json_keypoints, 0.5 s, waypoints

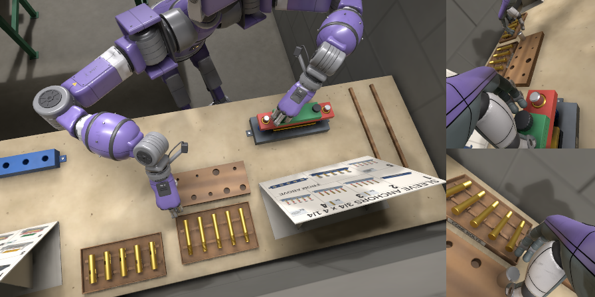R 504 -372 81, 0 0 -100, 94 -35 0, 41, tips 15 19 124, 24 75 125, 6 75 125, -10 40 66. L 472 58 135, 0 0 -100, -28 96 1, 42, tips 15 -18 124, 24 -75 126, 6 -75 125, -10 -40 66. Base. Camera 657 -340 920, -23 21 -95, 56 82 4
{"right": {"points": [504.0, -372.1, 200.5, 475.1, -361.8, 80.5, 532.7, -383.1, 80.5], "thumb": [15.4, 18.7, 123.9], "index": [23.7, 75.0, 125.1], "middle": [6.3, 75.3, 125.1], "ring": [-9.9, 40.1, 65.8]}, "left": {"points": [472.8, 57.4, 255.4, 463.7, 87.9, 135.6, 480.9, 28.1, 135.2], "thumb": [15.3, -18.1, 124.2], "index": [24.2, -75.2, 125.6], "middle": [6.3, -75.3, 125.3], "ring": [-9.9, -40.2, 66.1]}, "base": [0.0, 0.0, 0.000]}

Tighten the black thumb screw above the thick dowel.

{"right": {"points": [503.6, -372.3, 201.4, 474.7, -362.0, 81.3, 532.6, -383.4, 81.4], "thumb": [15.5, 18.7, 123.9], "index": [24.0, 75.3, 125.1], "ring": [-9.9, 40.2, 65.0]}, "left": {"points": [472.4, 57.2, 255.8, 443.0, 69.1, 135.9, 500.4, 45.7, 135.6], "thumb": [15.4, -17.9, 124.2], "index": [24.2, -75.7, 125.6], "middle": [6.2, -74.4, 125.6], "ring": [-10.1, -40.3, 66.0]}, "base": [0.1, 0.1, 0.000]}
